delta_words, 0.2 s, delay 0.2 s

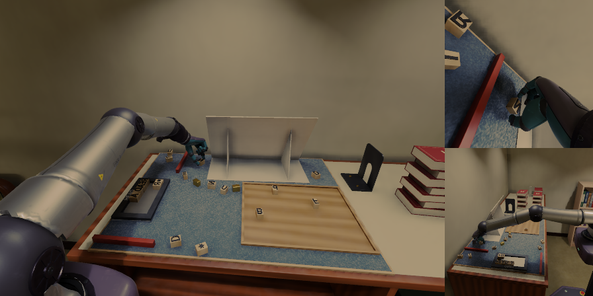R -105 512 916, 38 91 -15, 37 0 93, 27, tips 15 18 124, 15 76 126, 6 43 74, -10 40 66, -21 39 59. Base. Camera 544, 0 44 90, 100 1 0

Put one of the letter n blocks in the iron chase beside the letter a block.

R down 1 tipaway 0 close 8t500505500i500494500m500500500r500500499l500500500 B500500500
